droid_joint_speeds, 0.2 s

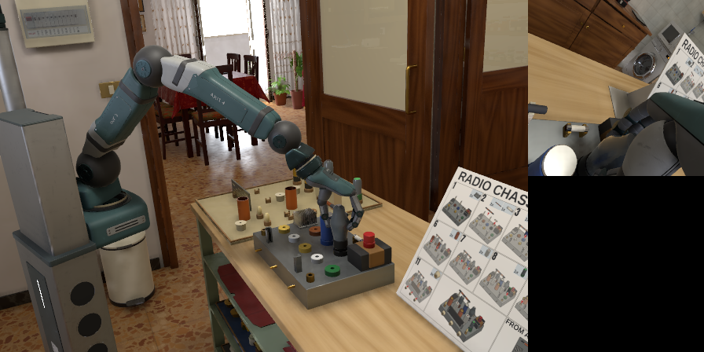R joints 65 35 90 18 -2, 353 -585 947, -1 -2 -100, 45 -89 2, 34, tips 14 21 124, 22 70 125, 4 71 125. Torso joints 582. Base. Camera -461 -1239 1422, 64 70 -32, 72 -69 -8

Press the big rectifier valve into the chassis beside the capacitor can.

[0.00, 0.01, 0.01, -0.01, 0.00, 0.79, 0.000, 0.000, 0.000, 0.000, 0.000, 0.000, 0.000, 0.000, 0.000, 0.000, 0.000, 0.000, 0.00]
